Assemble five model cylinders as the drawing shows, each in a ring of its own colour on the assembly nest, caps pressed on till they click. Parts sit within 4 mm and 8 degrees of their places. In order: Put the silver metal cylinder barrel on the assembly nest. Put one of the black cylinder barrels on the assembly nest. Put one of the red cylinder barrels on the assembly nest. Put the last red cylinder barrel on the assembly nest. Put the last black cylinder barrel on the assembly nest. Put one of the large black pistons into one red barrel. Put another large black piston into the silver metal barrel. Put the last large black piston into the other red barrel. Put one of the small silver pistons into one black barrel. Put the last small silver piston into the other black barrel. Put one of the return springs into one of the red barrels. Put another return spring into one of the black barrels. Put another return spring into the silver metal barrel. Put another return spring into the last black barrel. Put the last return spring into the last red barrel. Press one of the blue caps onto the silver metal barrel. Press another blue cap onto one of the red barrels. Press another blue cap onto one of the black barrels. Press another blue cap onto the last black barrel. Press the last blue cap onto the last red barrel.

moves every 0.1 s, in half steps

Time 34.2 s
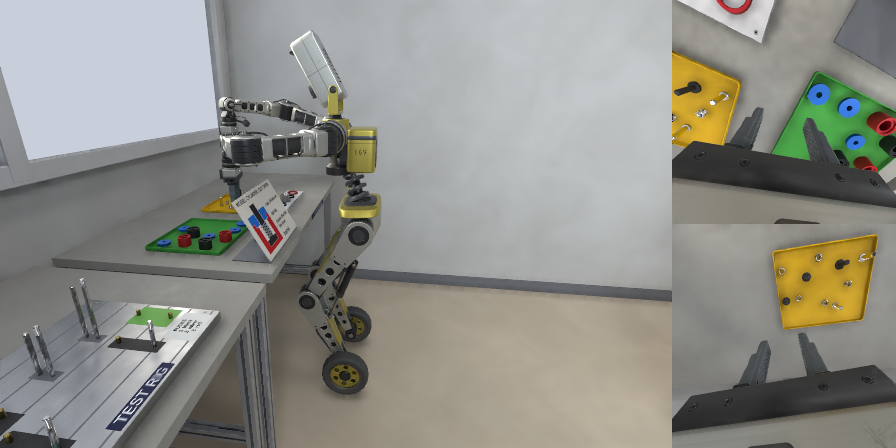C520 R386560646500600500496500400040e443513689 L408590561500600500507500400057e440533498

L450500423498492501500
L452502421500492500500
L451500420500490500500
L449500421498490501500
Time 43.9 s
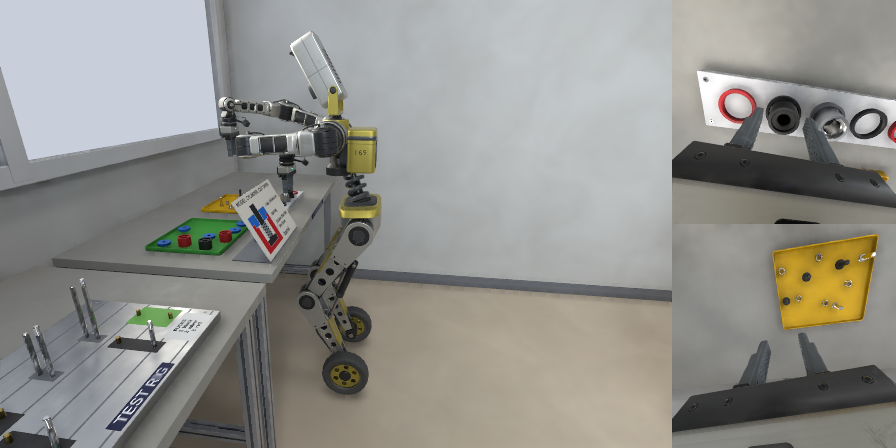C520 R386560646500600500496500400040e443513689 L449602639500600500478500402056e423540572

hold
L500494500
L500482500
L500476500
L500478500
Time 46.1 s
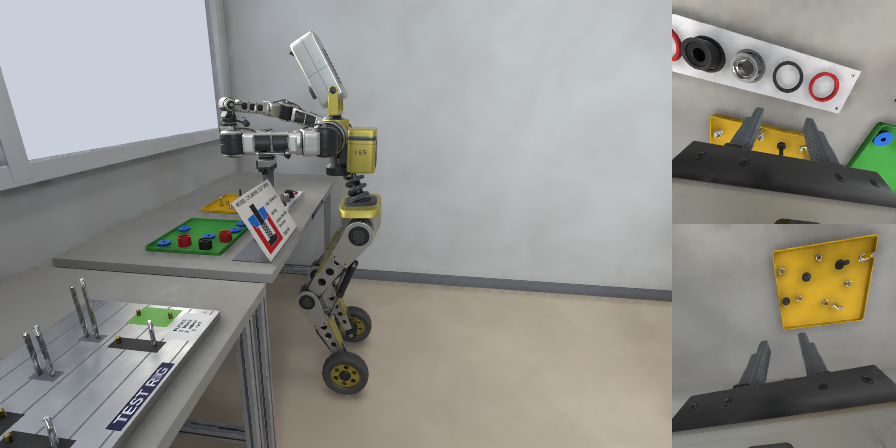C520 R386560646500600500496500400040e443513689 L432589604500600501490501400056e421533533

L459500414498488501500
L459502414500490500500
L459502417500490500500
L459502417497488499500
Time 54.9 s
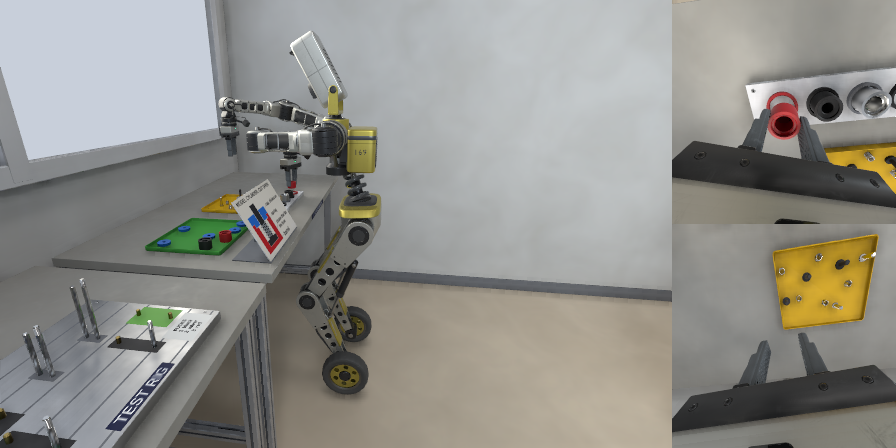C520 R386560646500600500496500400040e443513689 L451597655500600500454499411038e429537587

L501522502
L500512500
L500504500
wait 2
L500502500
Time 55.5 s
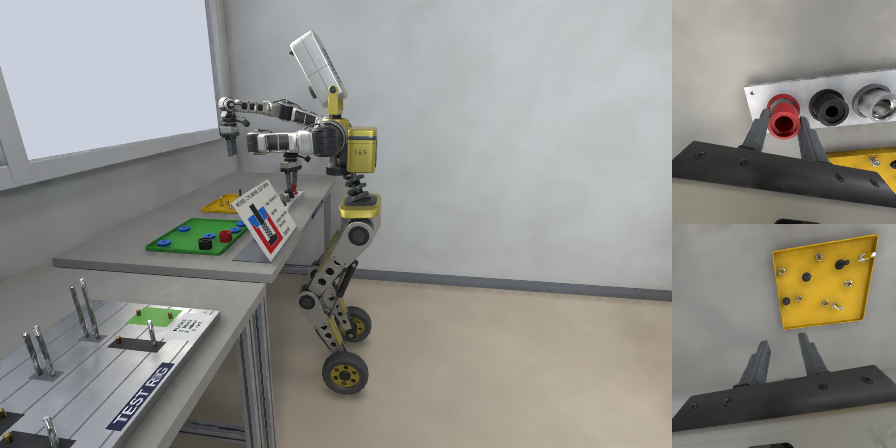C520 R386560646500600500496500400040e443513689 L451600655500600500454500411038e430539587

L501506502
L501508502
L501510502
L500510500
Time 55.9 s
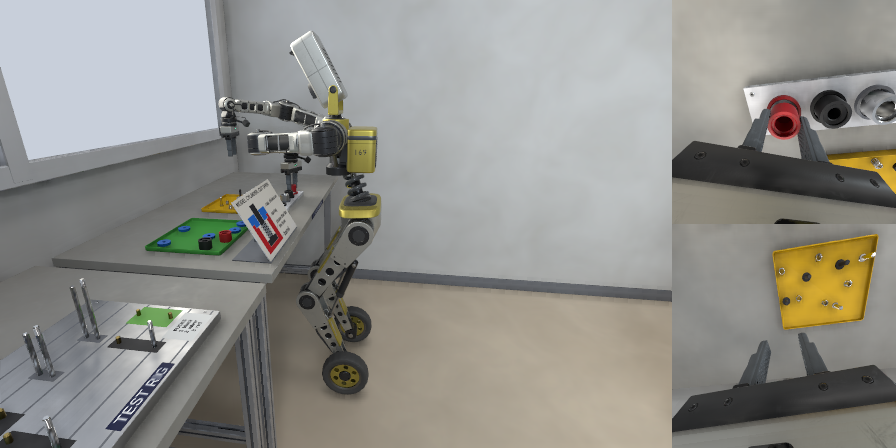C520 R386560646500600500496500400040e443513689 L451601656500600500454500411038e430539587

L500510500
L500508500
L500506500
L500504500
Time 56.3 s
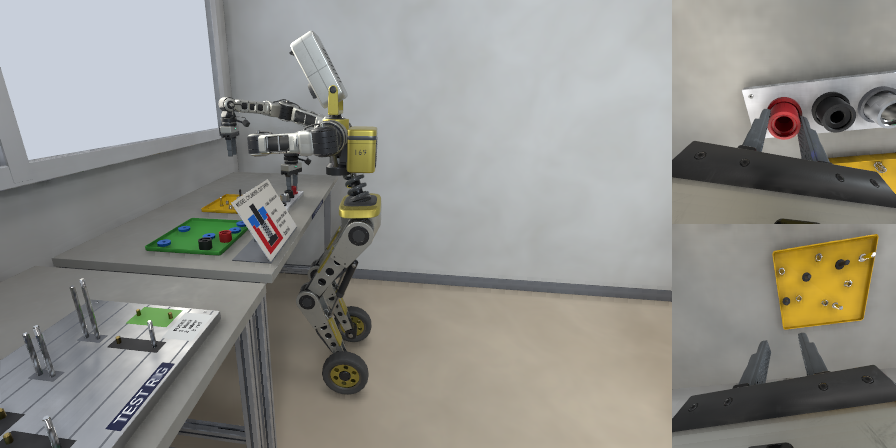C520 R386560646500600500496500400040e443513689 L451603656500600500454500411038e430540587

L500504500
hold
L500502500
L500502500
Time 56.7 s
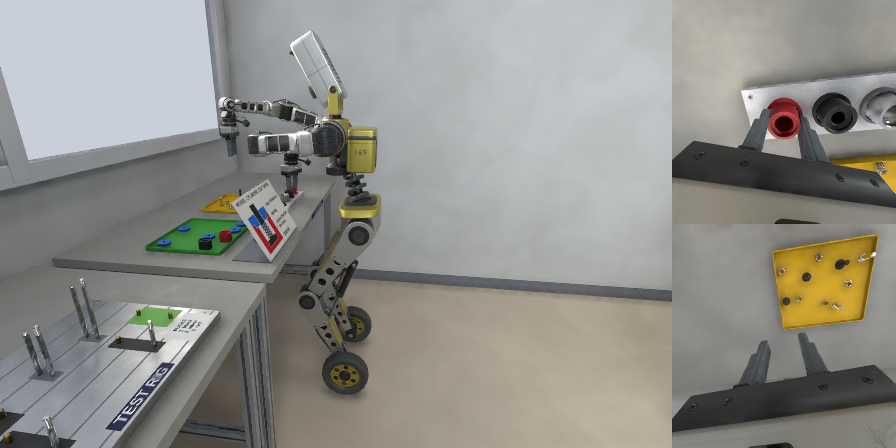C520 R386560646500600500496500400040e443513689 L451604656500600500454500411038e430541587

L500504500
L500504500
L500506500
L500500500
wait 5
L500500500500500500518
hold
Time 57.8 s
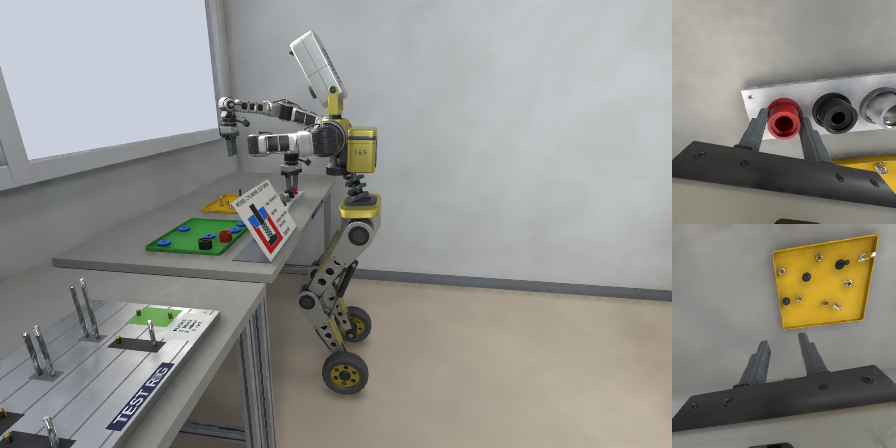C520 R386560646500600500496500400040e443513689 L451604656500600500454500411056e430541587

hold
hold
L498496501
L498488501
L500480500
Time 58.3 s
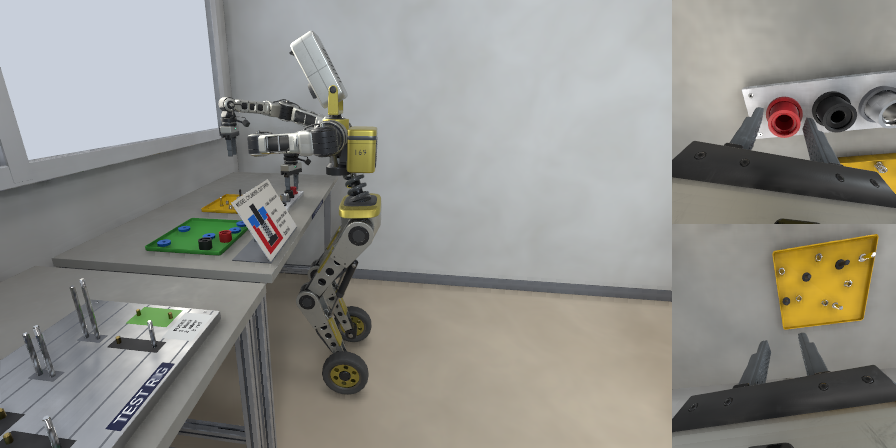C520 R386560646500600500496500400040e443513689 L451603656500600500454500411056e430540587

L502476499
L500476500
L500482500
L500488500
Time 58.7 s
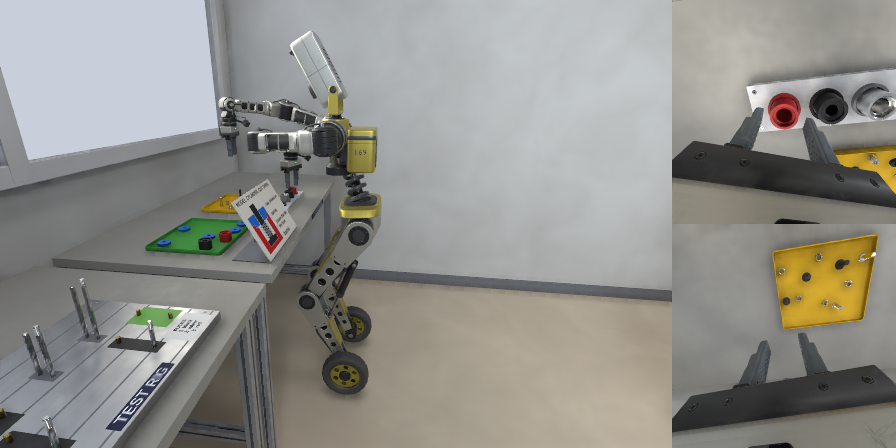C520 R386560646500600500496500400040e443513689 L451598656500600500454500411056e430538587

hold
L500498500
hold
hold
L496494490
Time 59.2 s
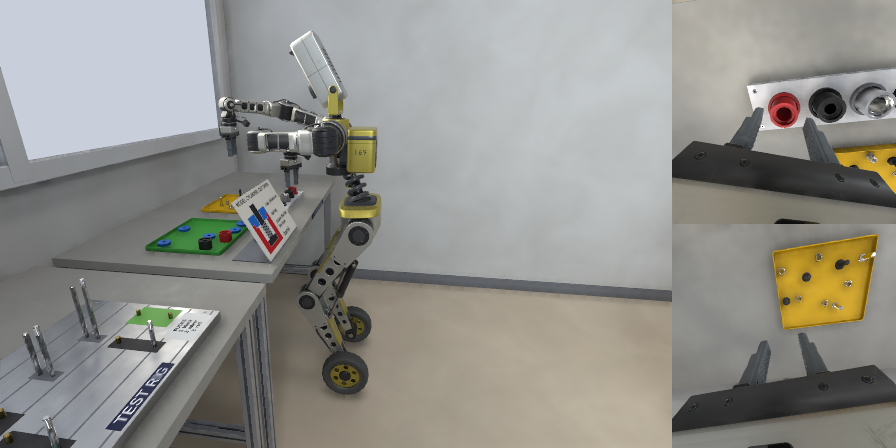C520 R386560646500600500496500400040e443513689 L451597656500600500454500411056e430537587

L490486478
L483482463500496500500
L478482450500492500500
L471482436500486500500
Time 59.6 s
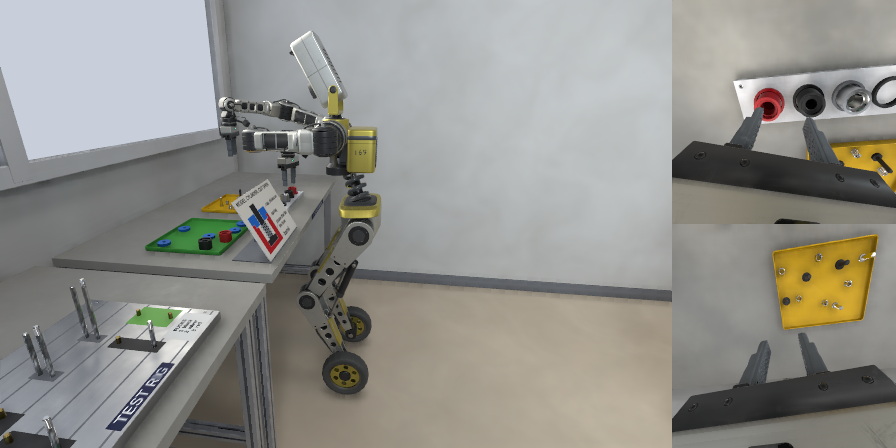C520 R386560646500600500496500400040e443513689 L448594648499600500456500410056e426535580

L466484424500482500500
L463492417499478498500
L463498412499474498500
L463500412500474500500
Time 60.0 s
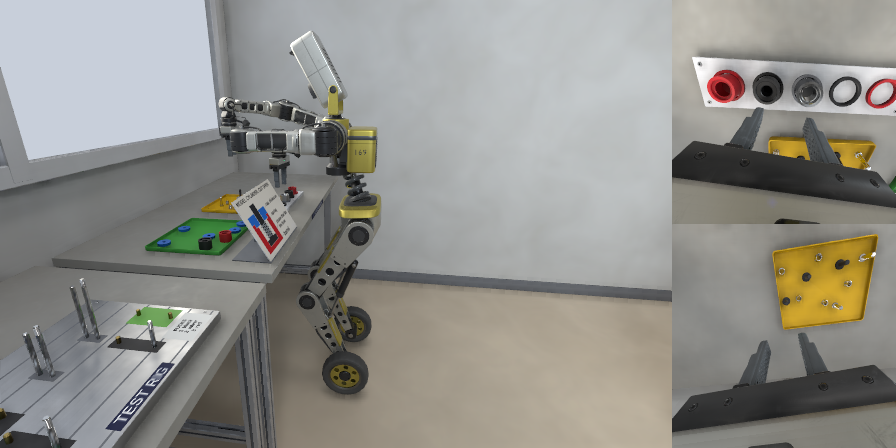C520 R386560646500600500496500400040e443513689 L440592631500600500471500404056e420534561

L461500413500474500500
L461500413499472498500
L463500412497472499500
L464500411498474501500
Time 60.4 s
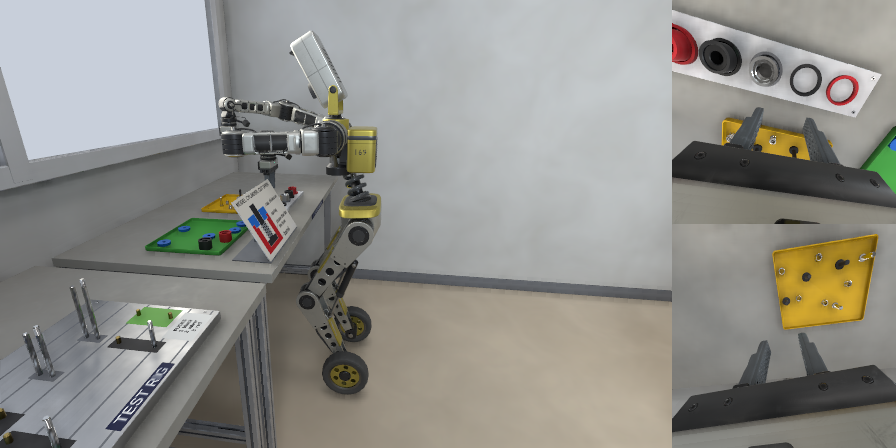C520 R386560646500600500496500400040e443513689 L432592612500600500491500400056e420534540

L463500412500474500500
L463500412499474498500
L463500412499474498500
L463498412498474501500
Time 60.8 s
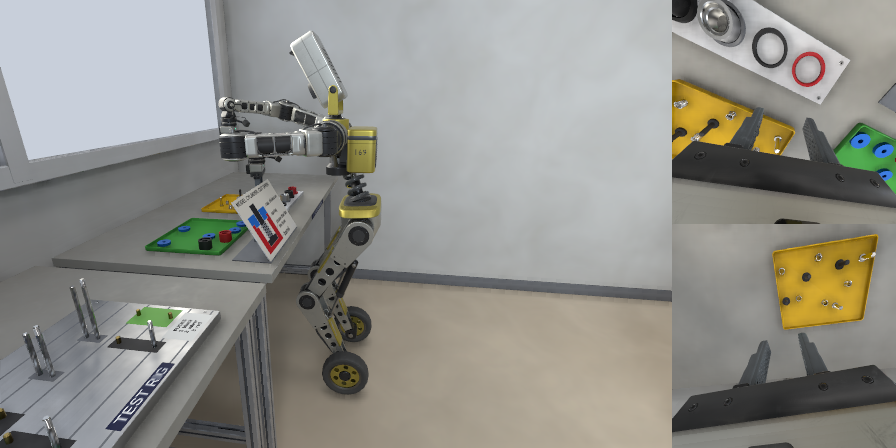C520 R386560646500600500496500400040e443513689 L424592592500600501511500401056e426534520

L462498411498472501500
L462500411500472500500
L463502412500474500500
L464502411498474501500
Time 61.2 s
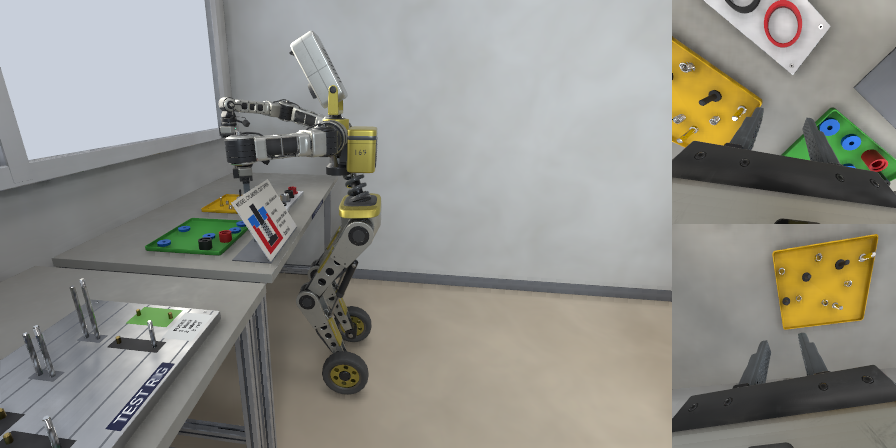C520 R386560646500600500496500400040e443513689 L416592573500600501531501405056e436534503

L466502410497474499500
L472502408499474498500
L480502409500474500500
L487500406498476501500
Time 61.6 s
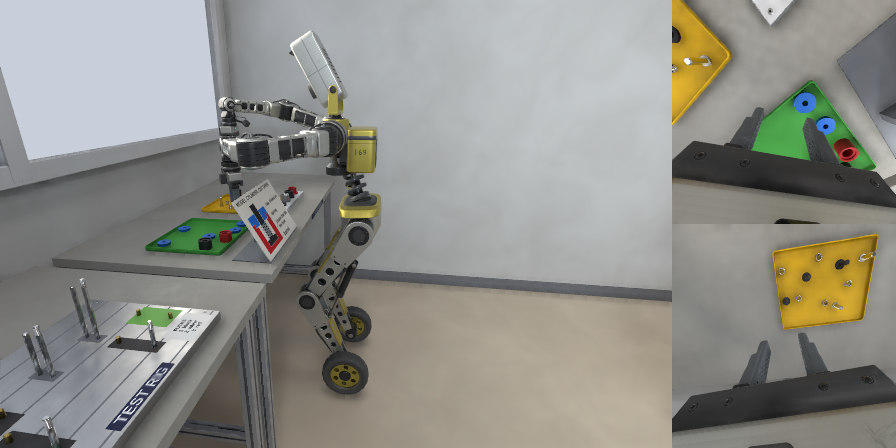C520 R386560646500600500496500400040e443513689 L411592553500600500549500413056e448534491

L493500404498478501500
L502500406500478500500
L506502409500478500500
L508504412500480500500
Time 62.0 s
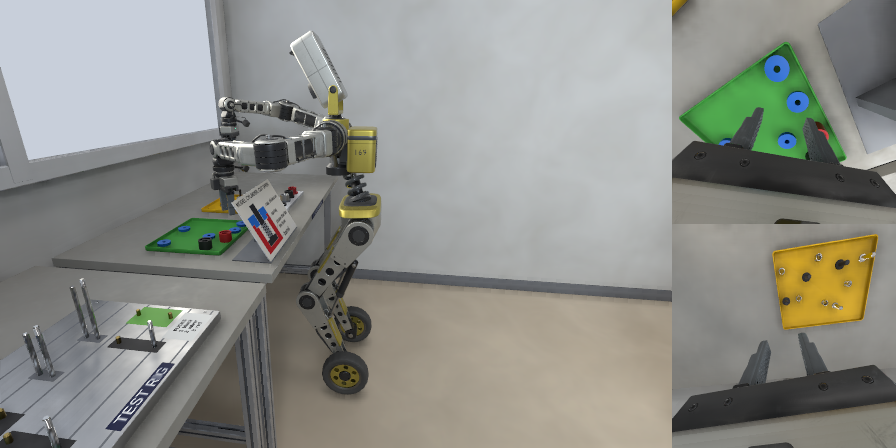C520 R386560646500600500496500400040e443513689 L411592533500600500563500422056e462534482

L509508418500482500500
L509514428500484500500
L506520439497488499500
L505528456497492499500
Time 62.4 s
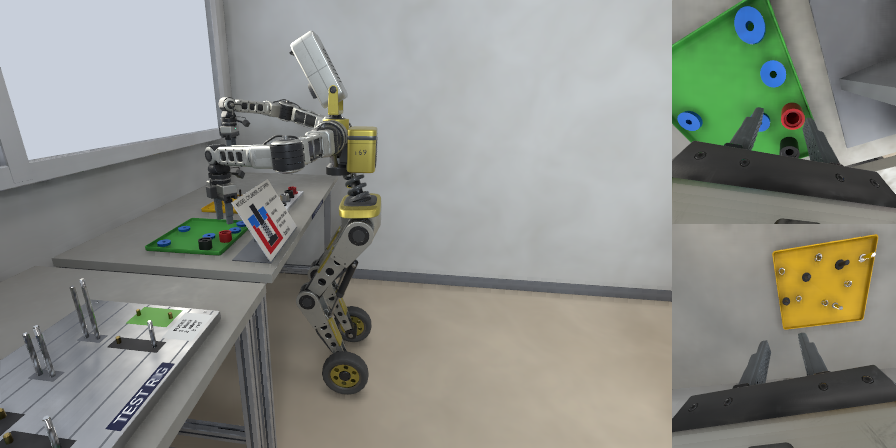C520 R386560646500600500496500400040e443513689 L412595517500600500572500430056e473534478

L503534472500494500500
L501538487
L500540496
L500532500
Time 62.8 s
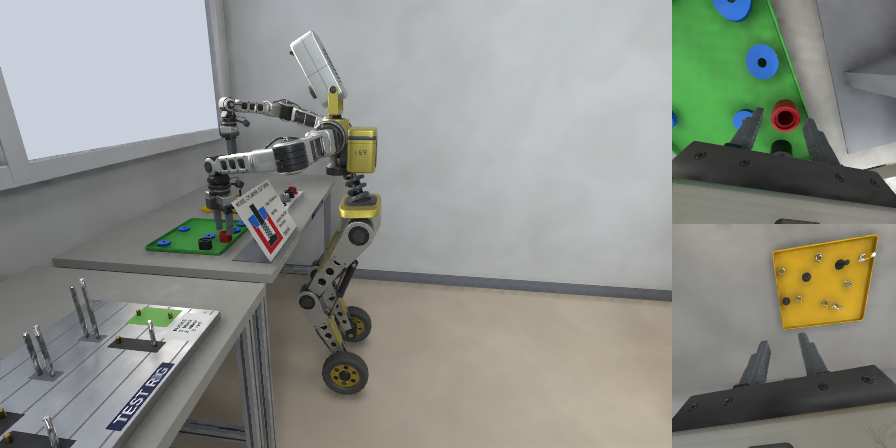C520 R386560646500600500496500400040e443513689 L413603513500600500573500432056e474535478

L500522500
L500512500
hold
hold
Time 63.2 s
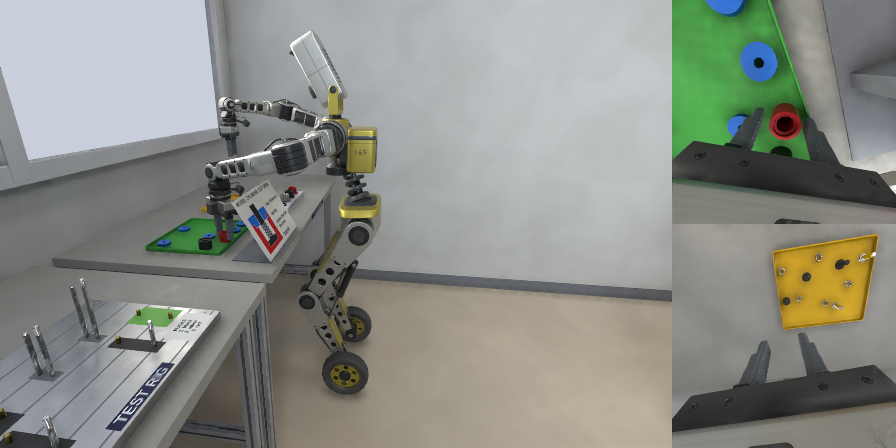C520 R386560646500600500496500400040e443513689 L413606513500600500573500432056e474535478

L500500500500500500494
hold
L500500500500500500494
hold
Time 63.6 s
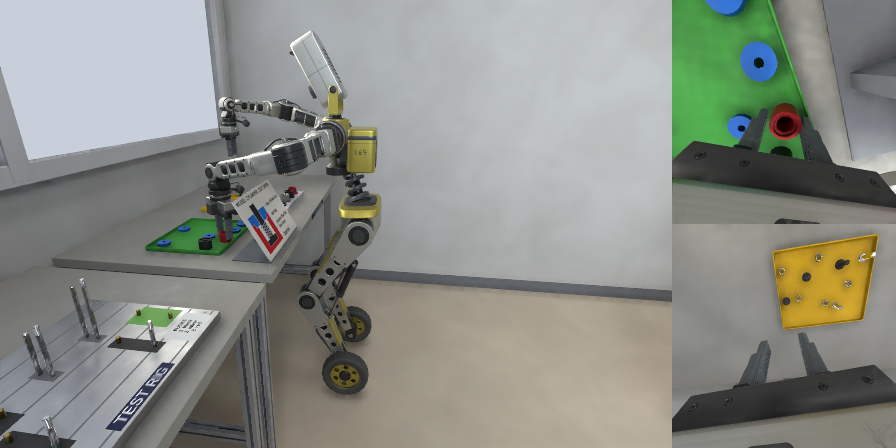C520 R386560646500600500496500400040e443513689 L413606513500600500573500432044e474535478

L500498500500500500494
hold
L500500500500500500494
hold
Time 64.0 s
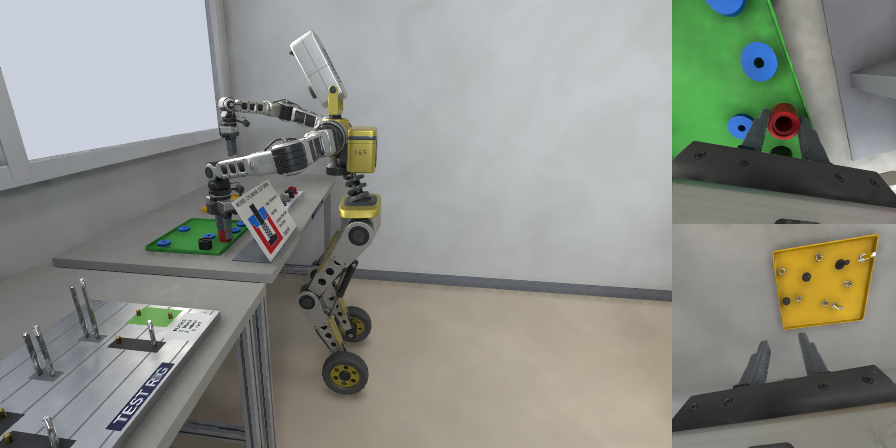C520 R386560646500600500496500400040e443513689 L413606513500600500573500432039e474535478

hold
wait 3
L500488500
L500476500
L498462501
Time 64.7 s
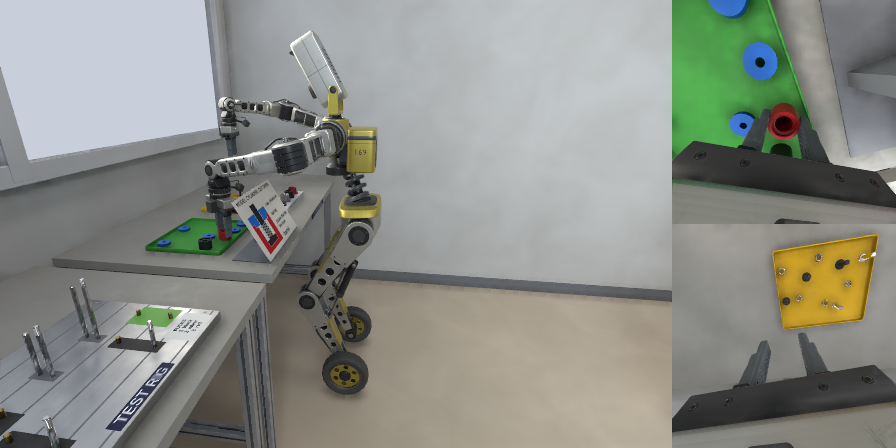C520 R386560646500600500496500400040e443513689 L413604513500600500573500432039e474535478

L500456504
L502458515
L503464527
L502470544500502500500
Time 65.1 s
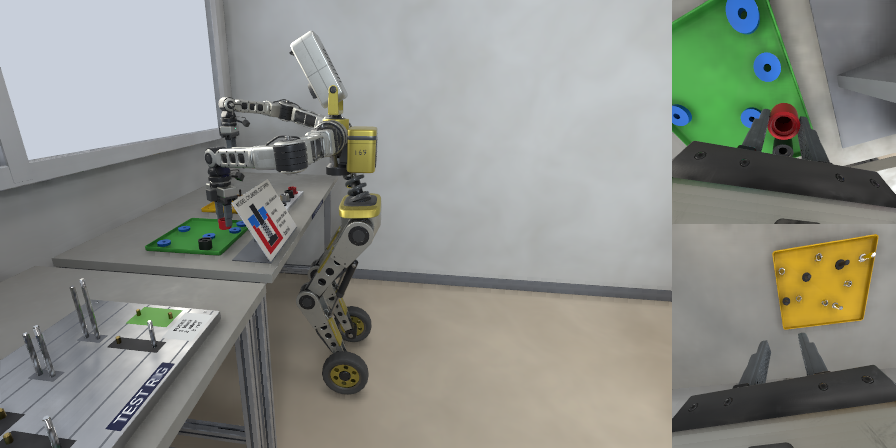C520 R386560646500600500496500400040e443513689 L413595516500600500573500432039e474534478

L504478559500504500500e469494508
L507488574500506500500
L507494586
L508500590500504500500e440500524
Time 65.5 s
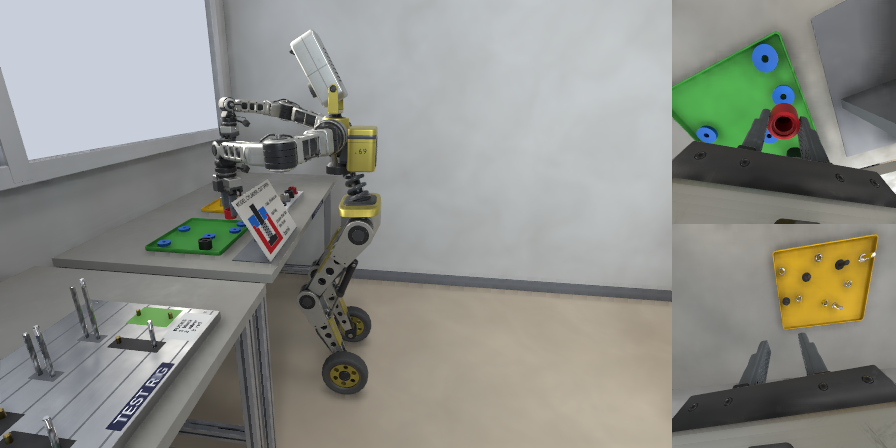C520 R386560646500600500496500400040e443512689 L414592532500600500571500430039e465534481

L508500590500506500500
L512498590500508500500
L517500589502510499500
L523500588502514499500e440496541
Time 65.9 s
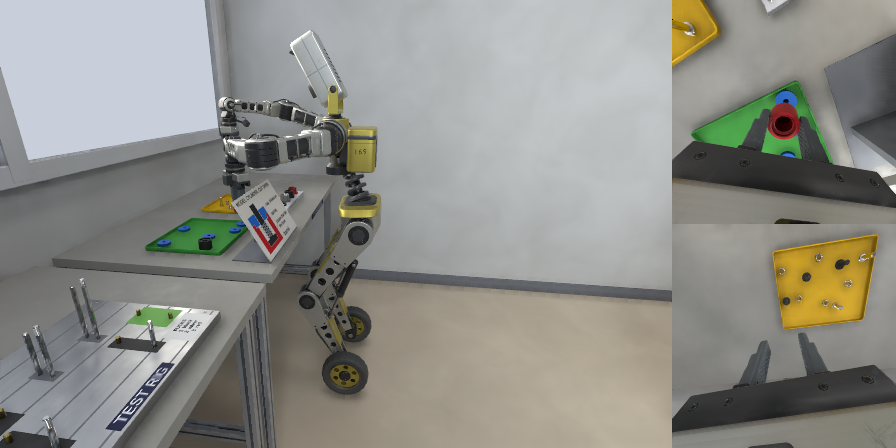C520 R386560646500600500496500400040e443513689 L417592551500600500567500426039e452534488

L529500586500518500500
L538500582500522500500
L547500577502526499500
L550500570503530501500
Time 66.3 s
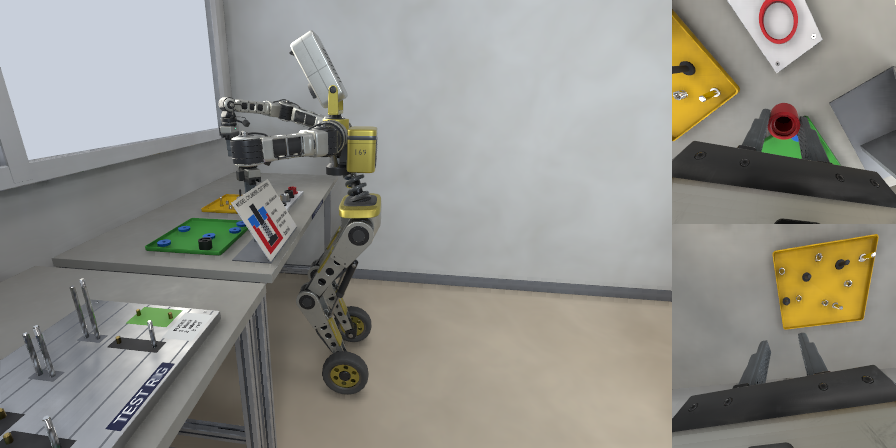C520 R386560646500600500496500400040e443513689 L425592569500600500554499416039e440534499

L552500566501532502500
L552502562500530500500
L548506557499528498500
L543512549502524499500
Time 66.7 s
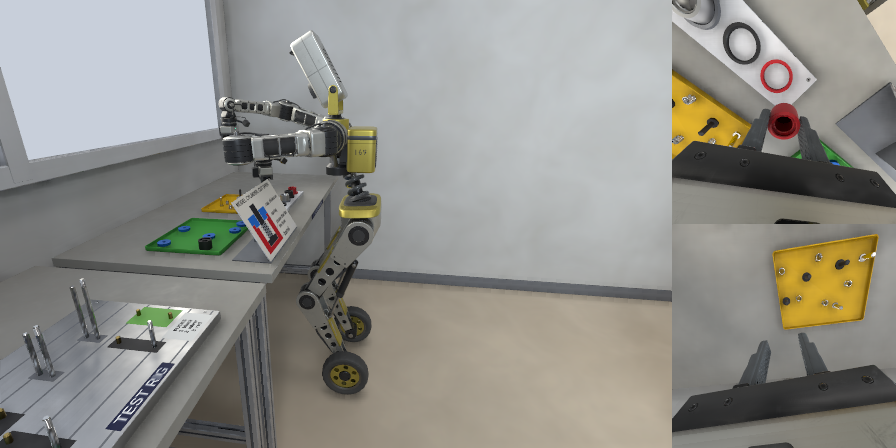C520 R386560646500600500496500400040e443513689 L435592583500600499534500406039e430535511

L536518541502520499500
L527522530500516500500e480508536
L518524521500510500500
L509522511500506500500
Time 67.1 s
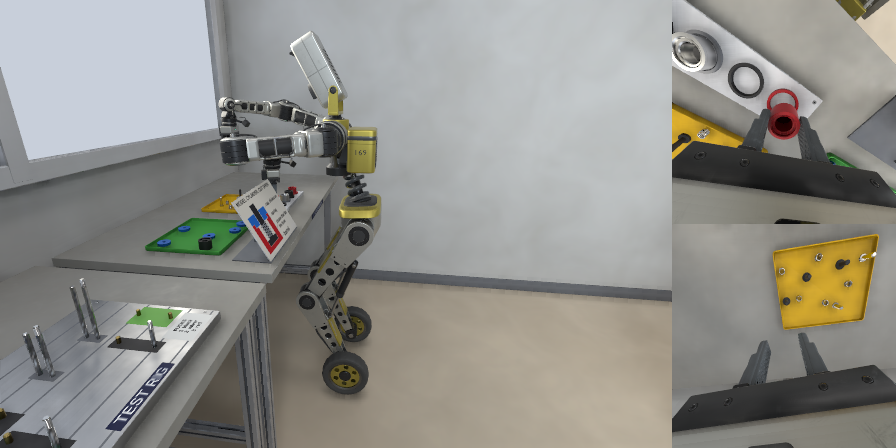C520 R386560646500600500496500400040e443513689 L441597590500600500523500403039e426537519

L505520504
hold
hold
hold
hold
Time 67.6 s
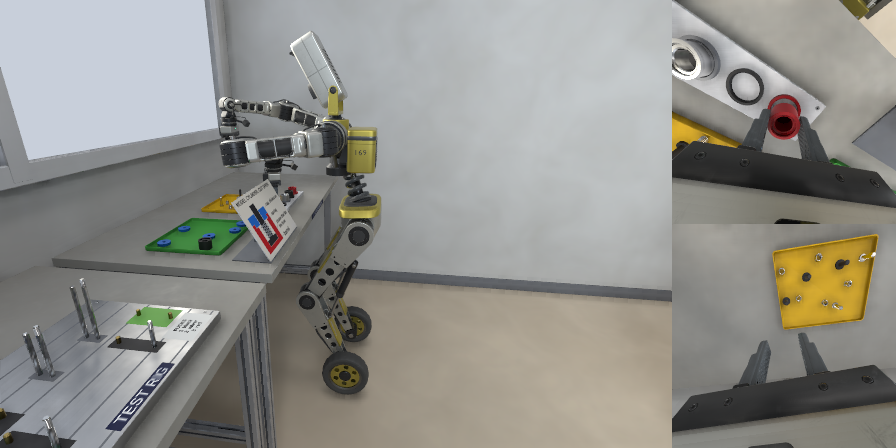C520 R386560646500600500496500400040e443513689 L442599590500600500521500402039e426539520

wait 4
L500502500
L500506500
L500510500
L500510500
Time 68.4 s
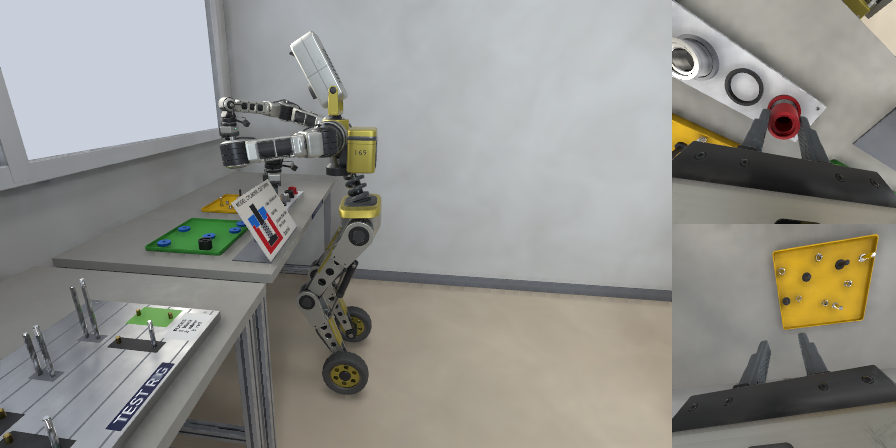C520 R386560646500600500496500400040e443513689 L442600590500600500521500402039e426539520

L500510500
L500510500
L500508500
L500506500
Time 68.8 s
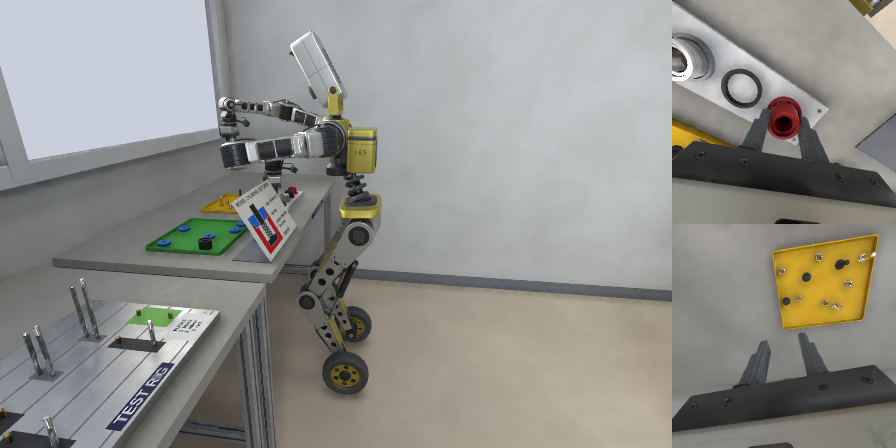C520 R386560646500600500496500400040e443513689 L442602590500600500521500402039e426540520

hold
L499504498
L497504499
L497504499
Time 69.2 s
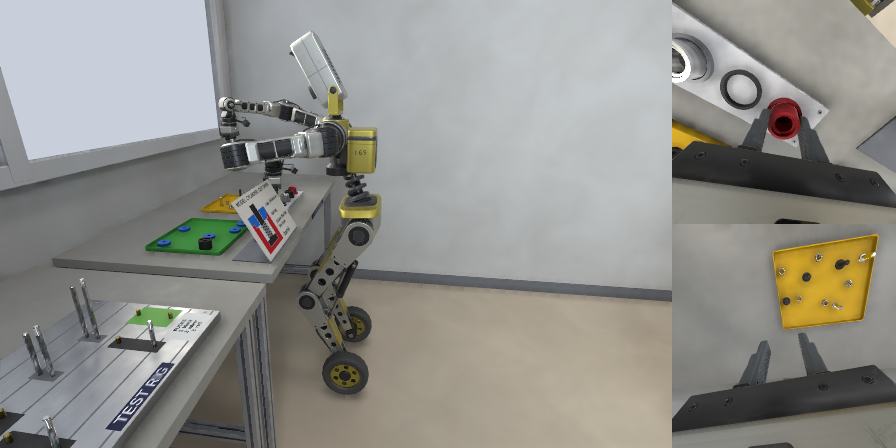C520 R386560646500600500496500400040e443513689 L442603590500600500521500402039e426541520

hold
L497504499
hold
L499504498
L499500498
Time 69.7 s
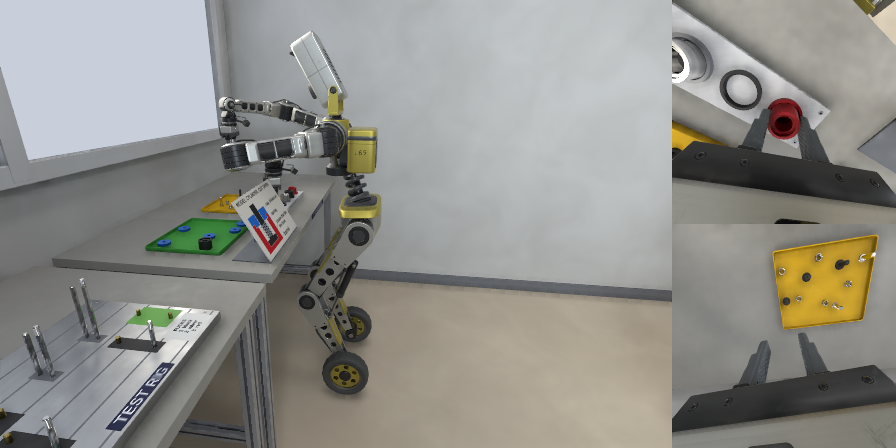C520 R386560646500600500496500400040e443513689 L442604590500600500521500402039e426541520

L499500498500500500500
hold
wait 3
L497500499498500501517
hold
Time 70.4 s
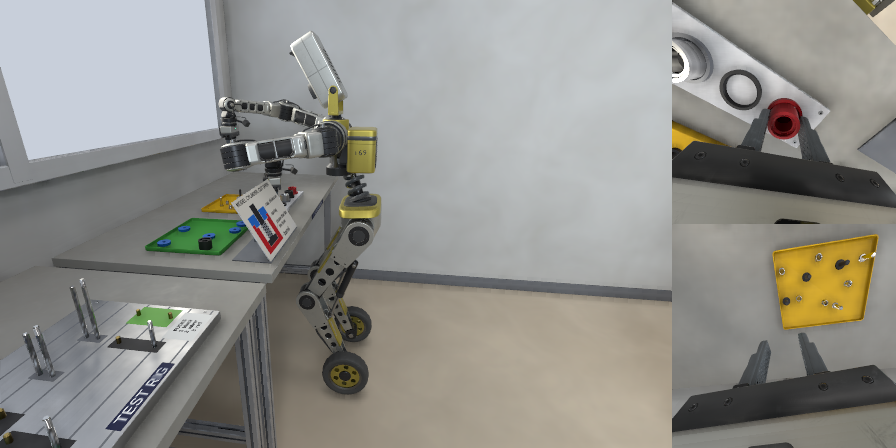C520 R386560646500600500496500400040e443513689 L442604590500600500521500402054e426541520

L500500500500500500500
hold
L500496500
L500488500
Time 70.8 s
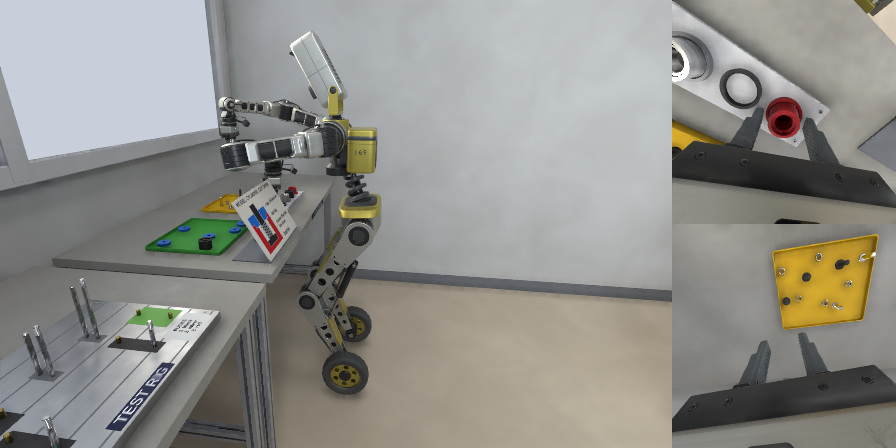C520 R386560646500600500496500400040e443513689 L442603590500600500521500402056e426541520

L500480500
L500476500
L502478499
L500484500
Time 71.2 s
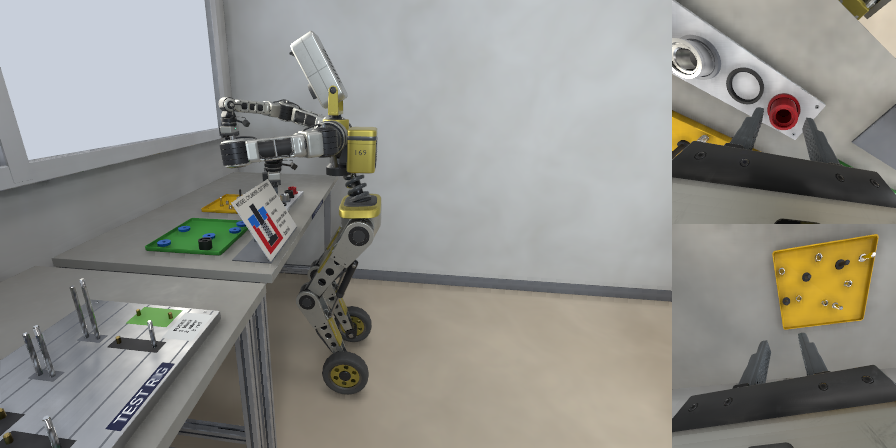C520 R386560646500600500496500400040e443513689 L442598590500600500521500402056e426539520

L500490500
hold
hold
hold
L493494493
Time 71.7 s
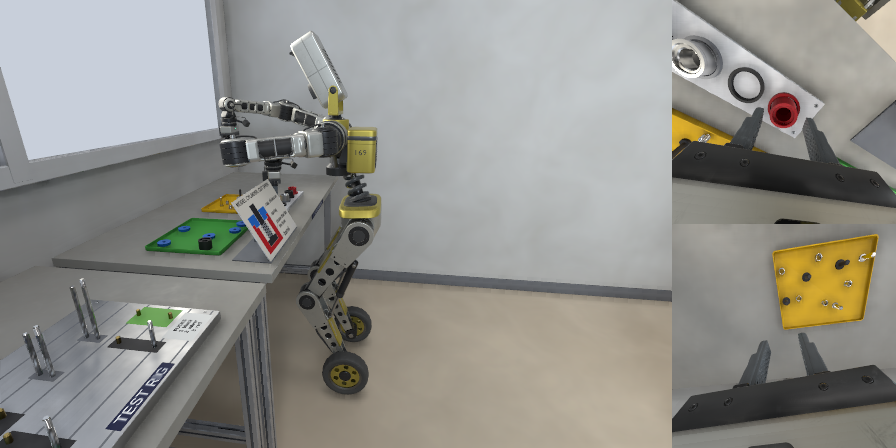C520 R386560646500600500496500400040e443513689 L442597590500600500521500402056e426538520

L486486485500498500500
L474480474500494500500
L464478466500492500500
L452482455500486500500
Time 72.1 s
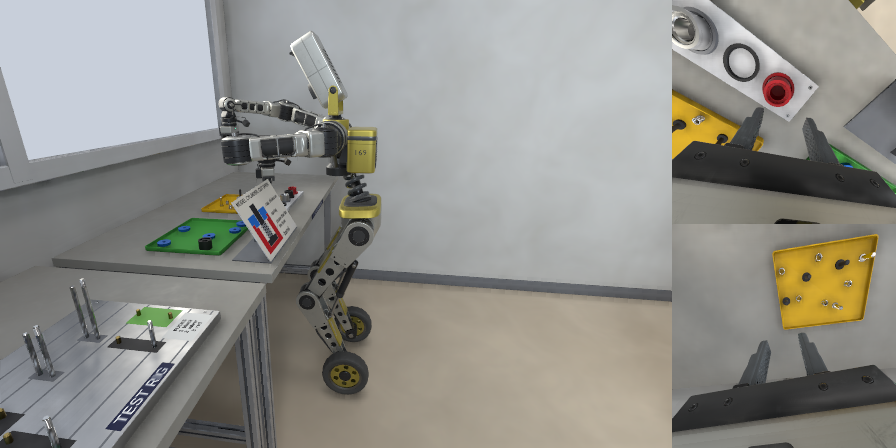C520 R386560646500600500496500400040e443513689 L435593584500600500526500403056e429535513

L441486445500482500500
L434490438500476500500
L433494436500472500500
L437498431498474501500
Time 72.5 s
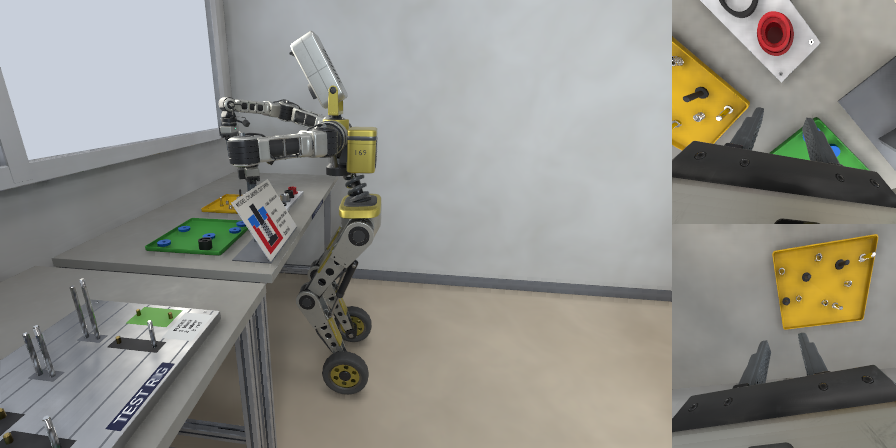C520 R386560646500600500496500400040e443513689 L422591570500600500543500410056e438534501

L443500425498476501500
L449502421500478500500
L457502418500480500500
L466500413500484500500
